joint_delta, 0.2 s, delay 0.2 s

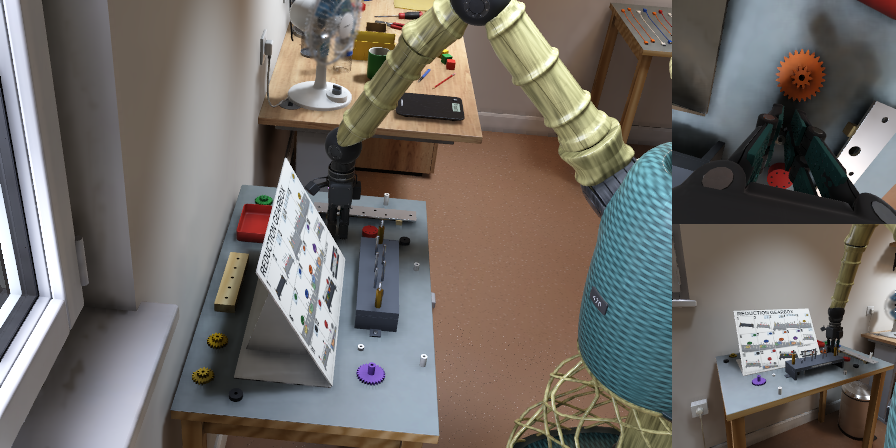R joints 142 12 -26 113 15 -29 -30, 608 -507 26, -1 1 -100, -19 -98 -1, 13. Torso joints 454. Camera 1021 1069 1123, -21 -81 -55, -98 21 7

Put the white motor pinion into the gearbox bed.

R507496498501499493502497
